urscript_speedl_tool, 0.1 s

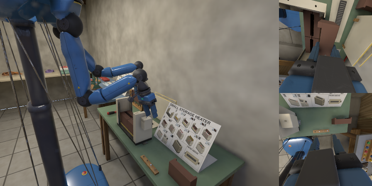R 68 373 729, 29 96 -2, 61 -21 -77, 47. L -6 393 1167, 0 100 0, 86 0 51, 40. Base. Camera 708, 0 32 95, 100 0 0

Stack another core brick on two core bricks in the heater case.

speedl(in_tool([0.000, 0.000, 0.000, 0.00, 0.00, 0.00]), a=5) # right
rq_move(128) # right
speedl(in_tool([0.006, -0.182, 0.076, 0.00, 0.00, 0.00]), a=5) # left
rq_move(174) # left
set_base([0.000, 0.000, 0.00])
